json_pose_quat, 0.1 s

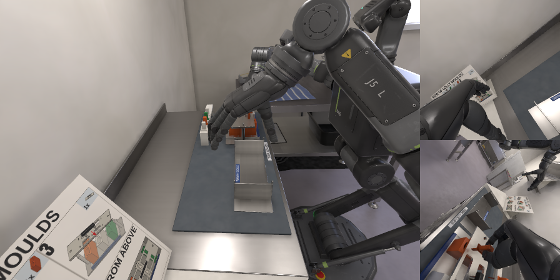R 431 -95 159, 34 3 -94, 2 100 4, 2, tips 16 33 125, 16 56 126, 6 45 65, -10 43 57, -22 41 52. L 479 380 302, 0 0 -100, -100 0 0, 96, tips 15 12 123, 21 -106 124, 4 -106 125, -13 -107 122, -28 -104 102. Base. Camera 501 747 534, 11 -84 -54, -99 -8 -8
{"right": {"position": [0.431, -0.095, 0.159], "rotation": [0.171, 0.015, 0.985, 0.019], "gripper": 0.002, "thumb": [0.016, 0.033, 0.125], "index": [0.016, 0.056, 0.126], "middle": [0.006, 0.045, 0.065], "ring": [-0.010, 0.043, 0.057], "little": [-0.022, 0.041, 0.052]}, "left": {"position": [0.479, 0.380, 0.302], "rotation": [0.001, 0.707, -0.707, -0.001], "gripper": 0.096, "thumb": [0.015, 0.012, 0.123], "index": [0.021, -0.106, 0.124], "middle": [0.004, -0.106, 0.125], "ring": [-0.013, -0.107, 0.122], "little": [-0.028, -0.104, 0.102]}, "base": [0.000, 0.000, 0.000]}

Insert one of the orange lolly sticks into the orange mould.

{"right": {"position": [0.431, -0.094, 0.140], "rotation": [0.174, 0.012, 0.985, 0.013], "gripper": 0.000, "thumb": [0.017, 0.042, 0.123], "index": [0.018, 0.046, 0.123], "little": [-0.021, 0.040, 0.053]}}
